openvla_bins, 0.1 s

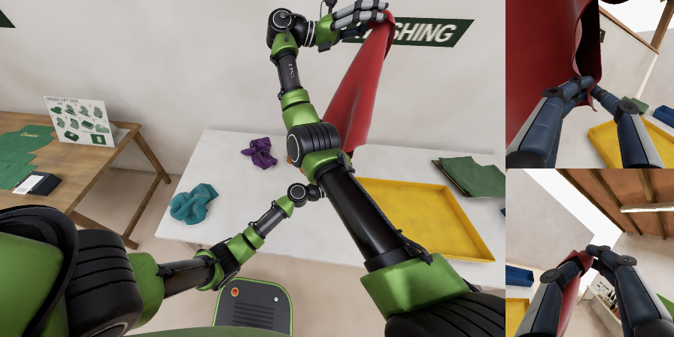R 291 -356 404, 76 15 -64, -65 3 -76, 0, tips 0 -4 146, 12 3 147, -12 4 147. L 355 -30 661, 63 -71 31, 74 44 -51, 0, tips 0 5 146, 12 -4 148, -12 -6 147. Base. Head 8 52. Camera 862, 0 -61 -79

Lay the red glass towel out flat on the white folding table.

128 128 130 128 128 128 0 128 128 128 128 128 128 128 128 128 125 131 126 129 124 133 0 128 128 128 128 128 128 128 128 128 128 128 128 128 128
